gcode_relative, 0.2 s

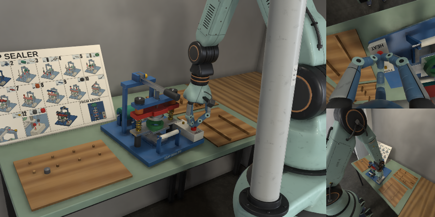R 349 -31 78, 0 0 -100, 71 70 0, 0, tips 0 -7 146, 7 4 146, -7 4 145. Base. Camera -325 650 571, 71 -56 -43, -60 -80 7

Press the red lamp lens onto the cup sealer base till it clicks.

G91 G1 X-0.1 Y0.0 Z7.3
